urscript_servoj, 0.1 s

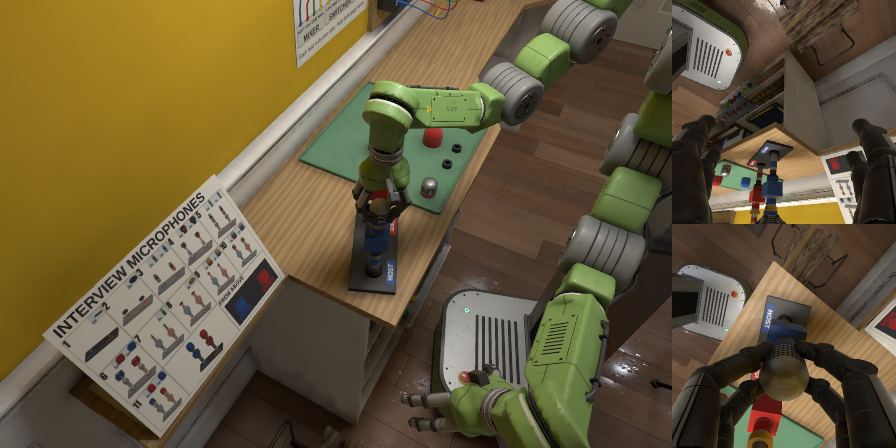R joints -43 34 11 67 122 145 145, 473 170 223, 0 0 -100, 94 35 0, 18, tips 19 -16 146, 18 17 145, -18 17 146, -18 -17 145. L joints 69 -4 49 57 132 165 -103, 305 503 179, 26 -43 -87, 85 52 0, 126, tips 18 74 147, 18 -74 147, -18 -74 147, -18 74 147. Torso joints 845. Base. Camera 435 830 946, 12 -64 -76, -98 -20 0
servoj([-0.7505, 0.5952, 0.1861, 1.1615, 2.1341, 2.5313, 2.5275]) # right
rq_move(219) # right
set_thumb([0.019, -0.016, 0.146]) # right
set_index([0.018, 0.017, 0.145]) # right
set_middle([-0.018, 0.017, 0.146]) # right
set_ring([-0.018, -0.017, 0.145]) # right
servoj([1.2059, -0.0721, 0.8616, 0.9907, 2.2963, 2.8827, -1.8045]) # left
rq_move(0) # left
set_thumb([0.018, 0.074, 0.147]) # left
set_index([0.018, -0.074, 0.147]) # left
set_middle([-0.018, -0.074, 0.147]) # left
set_ring([-0.018, 0.074, 0.147]) # left
set_torso([0.845])
set_base([0.000, 0.000, 0.0000])

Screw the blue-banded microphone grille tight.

servoj([-0.7500, 0.5975, 0.1846, 1.1601, 2.1333, 2.5324, 2.5378]) # right
rq_move(250) # right
set_thumb([0.019, -0.014, 0.145]) # right
set_index([0.018, 0.014, 0.144]) # right
set_middle([-0.018, 0.014, 0.145]) # right
set_ring([-0.018, -0.014, 0.144]) # right
set_base([0.000, 0.000, 0.0001])
